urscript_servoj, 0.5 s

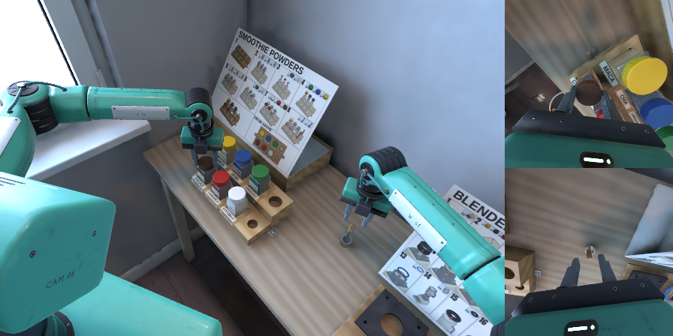R joints 80 55 -84 101 -96 88 -130, 592 -319 912, 0 1 -100, -9 -100 -1, 36. L joints 89 32 -97 91 -91 83 -103, 628 134 907, 0 0 -100, 30 -95 0, 47. Torso joints 612. Base. Camera 64 -219 1624, 62 22 -75, 36 -93 2
servoj([1.4043, 0.9659, -1.4730, 1.7553, -1.6707, 1.5402, -2.2649]) # right
rq_move(171) # right
servoj([1.5600, 0.5502, -1.6926, 1.5905, -1.5803, 1.4399, -1.7941]) # left
rq_move(147) # left
set_torso([0.612])
set_base([0.000, 0.000, 0.0000])

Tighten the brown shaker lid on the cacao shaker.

servoj([1.4045, 0.9666, -1.4728, 1.7566, -1.6708, 1.5403, -2.2643]) # right
servoj([1.5603, 0.5508, -1.6930, 1.5916, -1.5808, 1.4401, -1.7924]) # left
rq_move(112) # left
